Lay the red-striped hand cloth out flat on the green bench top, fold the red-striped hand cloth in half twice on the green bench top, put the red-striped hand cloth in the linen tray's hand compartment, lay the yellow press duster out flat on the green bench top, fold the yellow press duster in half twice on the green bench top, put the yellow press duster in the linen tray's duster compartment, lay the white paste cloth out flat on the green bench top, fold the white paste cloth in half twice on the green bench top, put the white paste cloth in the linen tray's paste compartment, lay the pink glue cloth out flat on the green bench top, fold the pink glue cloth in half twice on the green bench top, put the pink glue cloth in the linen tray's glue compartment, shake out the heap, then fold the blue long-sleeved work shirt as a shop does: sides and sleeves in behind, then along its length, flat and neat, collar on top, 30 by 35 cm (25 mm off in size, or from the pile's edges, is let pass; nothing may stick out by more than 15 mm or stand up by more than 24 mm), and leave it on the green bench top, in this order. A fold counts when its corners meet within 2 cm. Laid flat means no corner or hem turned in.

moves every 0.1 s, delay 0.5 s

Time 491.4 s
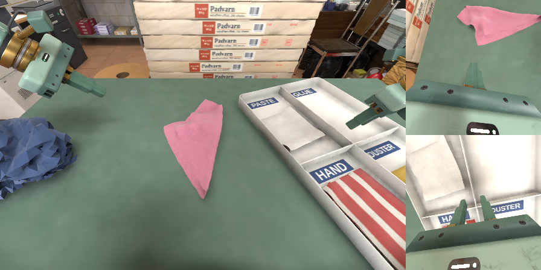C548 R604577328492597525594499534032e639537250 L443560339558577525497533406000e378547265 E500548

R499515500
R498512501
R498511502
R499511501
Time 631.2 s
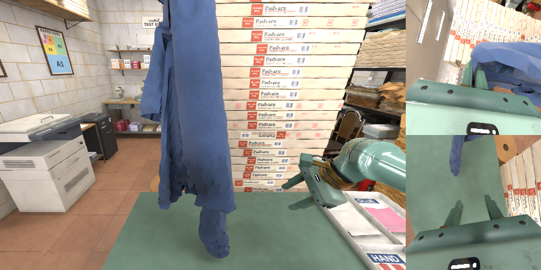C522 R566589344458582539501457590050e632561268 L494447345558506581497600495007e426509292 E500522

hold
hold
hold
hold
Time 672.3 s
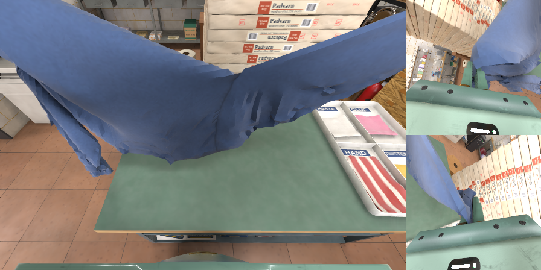C550 R608509328455544577501414550003e643534236 L417507330554545571498585448007e367539245 E500550

R508535479488503497500 L508536478489498502500
R507535478488503497500 L509535477489498502500
R507535479488503497500 L509536477488498502500
R506532481489503497500 L508534479488499502500
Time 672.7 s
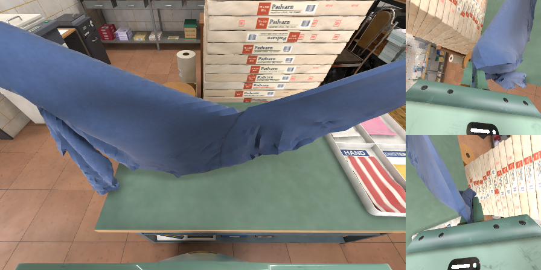C550 R611527319463561570501425566003e642531221 L421527320550559563497574433007e368524221 E500550

R504520488493502498500 L504521486492499501500
L501507494
hold
R500500500
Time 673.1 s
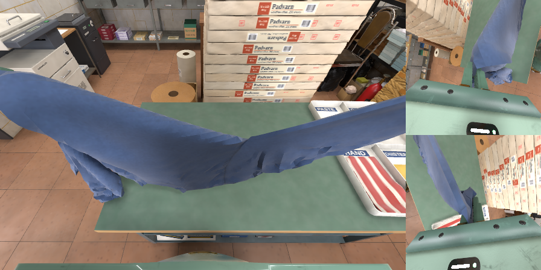C550 R614540312468572562501435576003e641529214 L425541313547569555498564423007e370520216 E500550

hold
hold
R501499500 L500499500
L500500501
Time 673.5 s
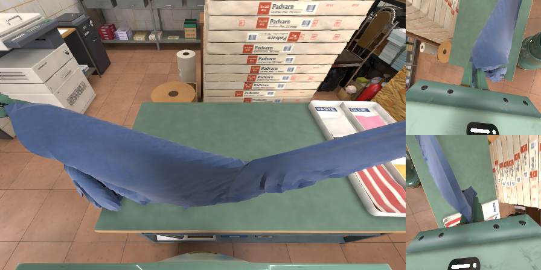C550 R616549307472578555502443582003e639527209 L427550307545575548498555416007e371518213 E500550

R501500500
hold
hold
hold
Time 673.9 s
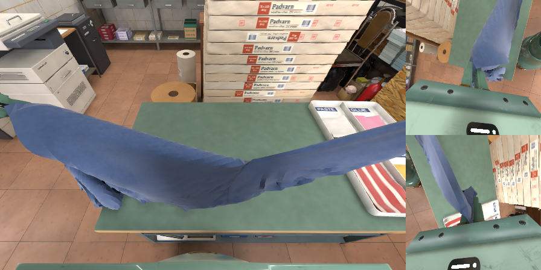C550 R616549307472579555502443582003e639527209 L427550307545575548498555416007e371518213 E500550

hold
hold
hold
hold
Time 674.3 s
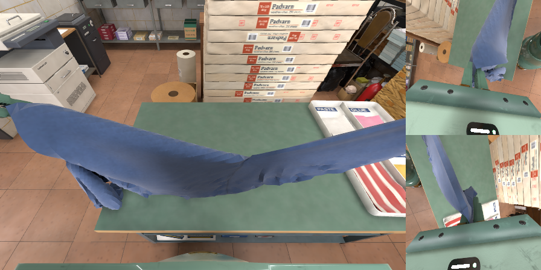C550 R616549307472579555502443582003e639527209 L427551307545575548498554416007e371518213 E500550

hold
hold
hold
hold
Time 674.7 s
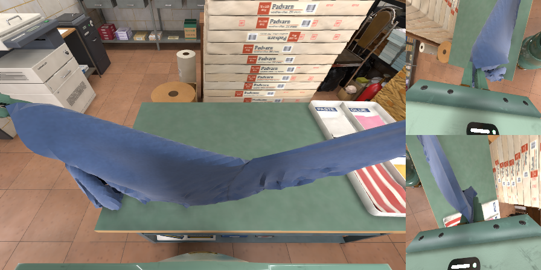C550 R616549307472579555502443582003e639527209 L427551307545575548498555416007e371518213 E500550

hold
hold
hold
hold
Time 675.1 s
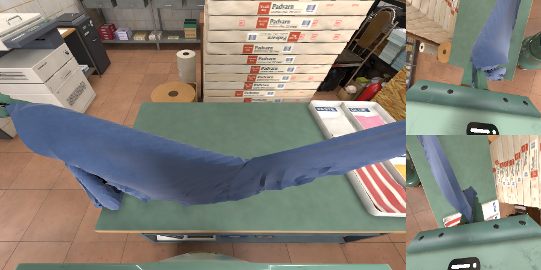C550 R616549307472579555502443582003e639527209 L427551307545575548498555416007e371518213 E500550

hold
hold
hold
hold
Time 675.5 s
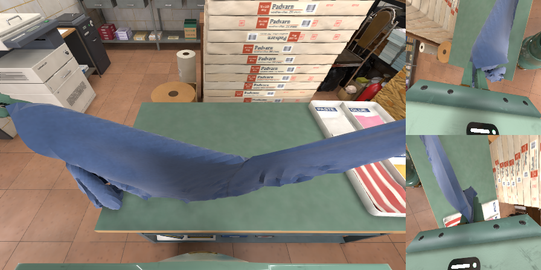C550 R616549307472579555502443582003e639527209 L427551307545575548498555416007e371518213 E500550

hold
hold
hold
hold
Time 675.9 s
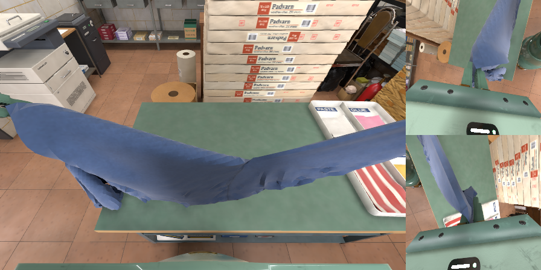C550 R616549307472579555502443582003e639527209 L427551307545575548498555416007e371518213 E500550

hold
hold
hold
hold
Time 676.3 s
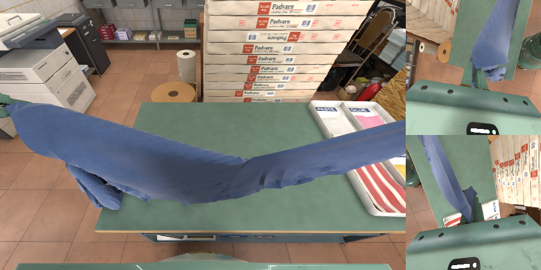C550 R616549307472579555502443582003e639527209 L427551307545575548498555416007e371518213 E500550

hold
hold
hold
R501509507499500499500 L503510509
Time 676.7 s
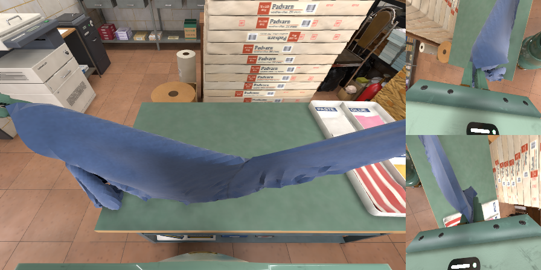C550 R616549307472579555502443582003e639527209 L427551307545575548498555416007e371518213 E500550

R502519514 L506521518
R502523519499500499500 L507526523
R502522519499501499500 L506525524500499501500
R503522516 L506525523
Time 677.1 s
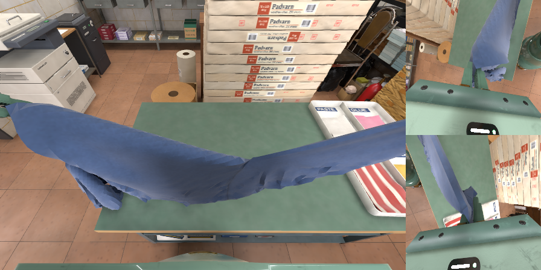C550 R616549307472579555502443582003e639527209 L427551307545575548498555416007e371518213 E500550

R503522515500501499500 L506526522
R504523516500501498500 L507527523
R504523517499501498500 L507527524500499501500
R504523517 L507526524
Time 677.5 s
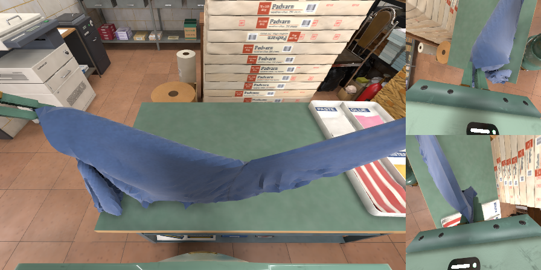C550 R617557313473580554501444583003e641529213 L429559314545576548498554416007e368522221 E500550

R503522516499501499500 L507525523
R503522515 L508525523
R504522516500501499500 L508525523501499501500
R504522516500501498500 L507525523
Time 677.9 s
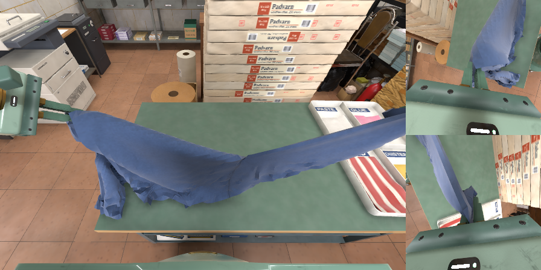C550 R618567320475581554501445583003e642531220 L432571325544576548498554416007e366534235 E500550

R504522516 L505525523500499501500
R503523516500501499500 L505525523500499501500
R503524517 L505524524501499501500
R503525517500501499500 L505525525502499501500
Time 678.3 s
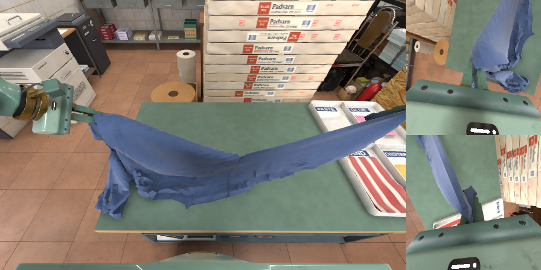C550 R620578328477582553501446584003e643534229 L436583336543576548498554416007e370554250 E500550

R503525517 L505525526
R502525516500501499500 L505525525502499501500
R502525516 L505524525
R502524516 L506524525502499501500
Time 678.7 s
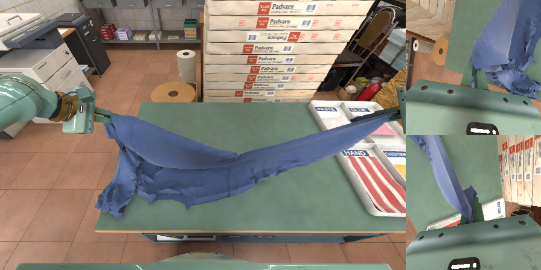C550 R621587335479582553501446584003e643537234 L438593345542577549498554416007e374562256 E500550

R502524517500501499500 L506523524503499500500
R502523517 L506523523
R501523517 L506524523502500501500e522518513
R502524517 L506525524502499501500
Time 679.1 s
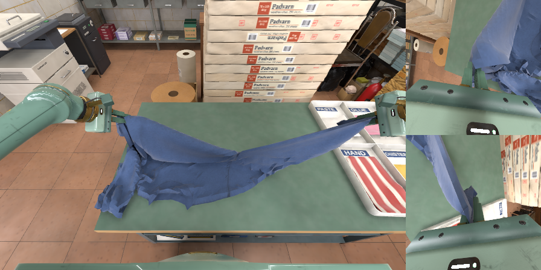C550 R622598342480583553501447584003e642542242 L440604356540576551498556417007e380572263 E500550

R503526517501501499500e492512519 L506526525502499501500
R502530517 L506527526503499501500
R500534517502500499500 L507529526504499501500
R499538515 L507531527504498502500
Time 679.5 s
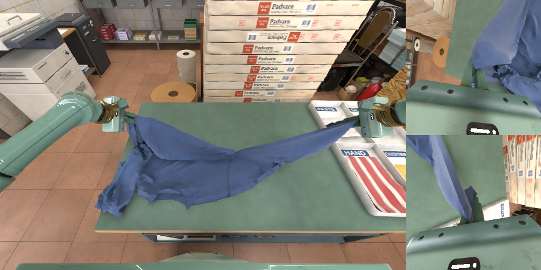C550 R623608350481583553501447585003e640548250 L443614366540575553498558419007e388579269 E500550

R500537514502500500500 L507530528504498502500
R501537514502501500500 L507530528504499501500
R501535514502501500500 L506528526504499501500
R501522509 L503517516
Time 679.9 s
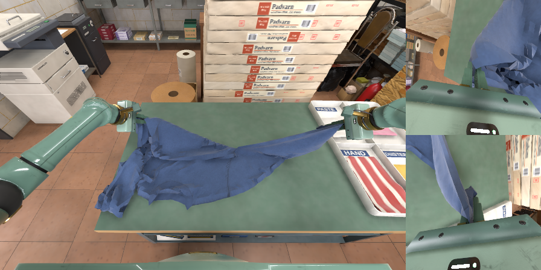C550 R623623358482582554501446584003e635557261 L446628379539573556498561421007e402587277 E500550

R500507503 L500505506
R500499499
hold
hold
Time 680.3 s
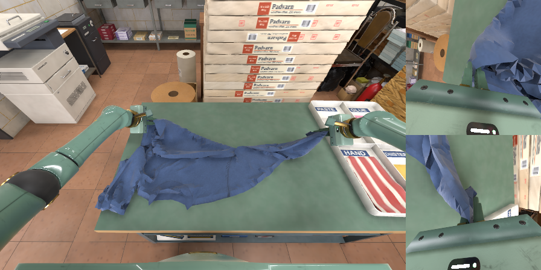C550 R623639364481581555501444583003e628567268 L450641390537571560498565424007e416588285 E500550

hold
L500500500
hold
hold
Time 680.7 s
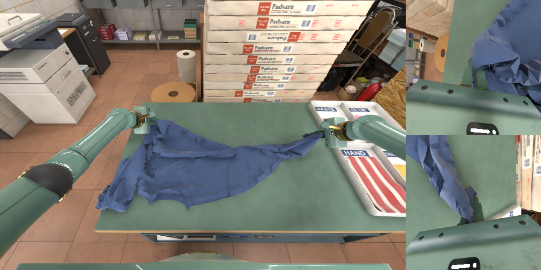C550 R624641365482581556501443582003e627568270 L450643392536571561498566424007e419588287 E500550

hold
R500500500500500500517 L500500500500500500513
hold
hold
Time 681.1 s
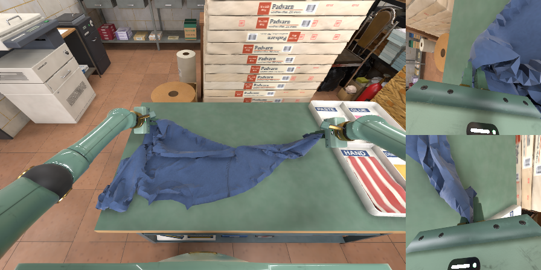C550 R624641365482581556501443582003e627568269 L450643392536571561498566425007e419588287 E500550

R500499499
R500499499500500500520 L500499499500500500520
hold
R500499499500500500505 L499499499500500500505
R501491493 L497494495
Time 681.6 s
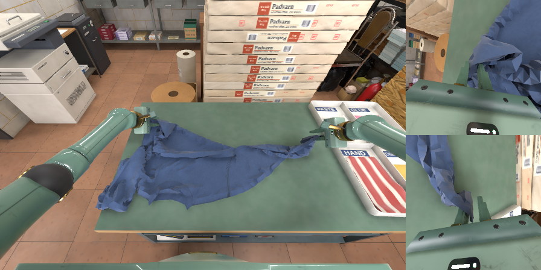C550 R624641365482581556501443582020e627568269 L450643392536571561498566424020e419588287 E500550

R504480485500500500505 L493486488500500500505
R506472480 L491480482
R506470480 L490478480
R504479487 L493485486500500500500
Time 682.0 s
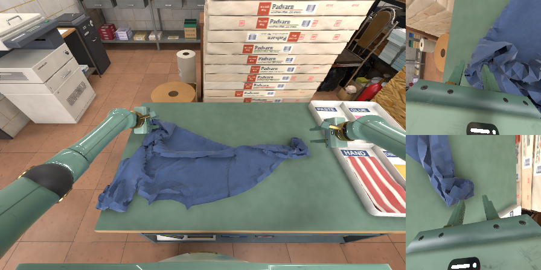C550 R624641365482581556501443582045e627568269 L450643392536571561498566424045e419588287 E500550

R501491495 L497494494
hold
R500500500
R500499499500500500505 L500499500500500500505
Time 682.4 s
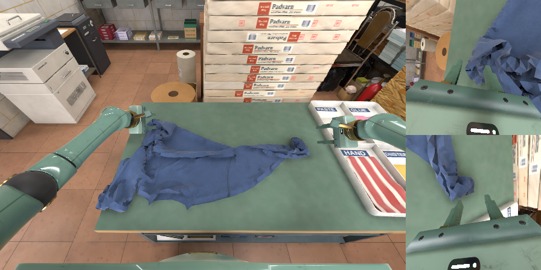C550 R626631358482581556502443582050e634561261 L446636386536571561498566425050e409589280 E500550

R488496493498500500500 L498493492498500501500
R472491484496500500500 L496486481494499502500
R460487478494500500500e507485492 L494482473492498502500
R456486476493500500500 L493482470492498502500
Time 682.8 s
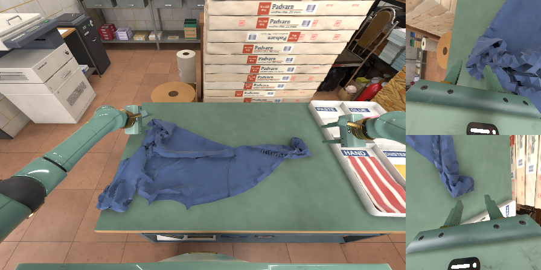C550 R626629357482581556502444582050e635560259 L446634384535571561498566424050e406589279 E500550

R456488477493499500500 L494483471492499502500
R457489477493499500503 L495483472492499502503
R456489477493500500500 L495482472491499502500
R456488476493500500500 L494481472491499502500
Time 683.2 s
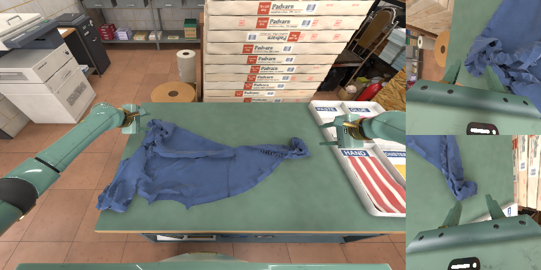C550 R616626351482584552502448585055e637556257 L444630378533576556498560420055e401587276 E500550

R456489476493500500500 L494482471491499503500
R456490475493500501504 L495483471491499503504
R455498475493499501500 L497490471492499502500
R453507475494499500500 L499501472492499502500
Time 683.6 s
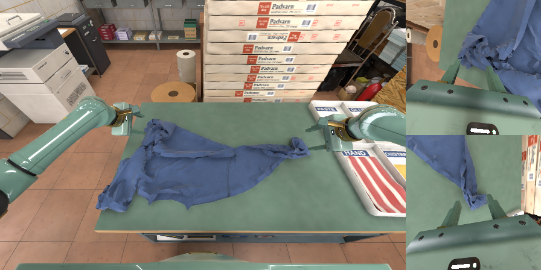C550 R600621343482588544501455589058e638553255 L442623367530582549498552415058e395584273 E500550

R452512476494500500500 L500509472492500502500
R453513476495500500504 L499511472492500502504
R454513477495500500500e483514525 L500510471492500501500
R454513477495500500500 L500509471492499502500
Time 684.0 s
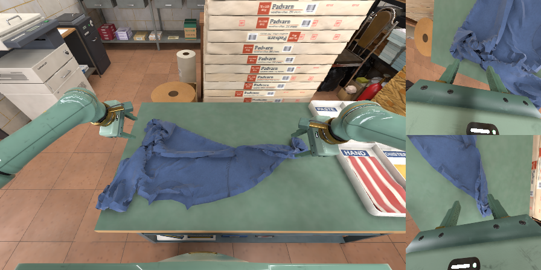C550 R582617333482592536502464593062e637553258 L440616355526588540498542409062e388577270 E500550

R453512477495499500500 L501510470492499502500
R453513476495499500504 L500510471493500502504
R453514476495500500500 L500509471493500502500
R454513477495500500500 L500508472493500501500
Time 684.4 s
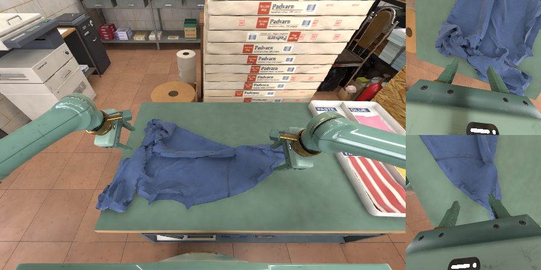C550 R562622322482594529501471596066e632559266 L440620344523593530498532405066e384575267 E500550

R467509484 L500506480494500501500
R486503492
hold
L501499500
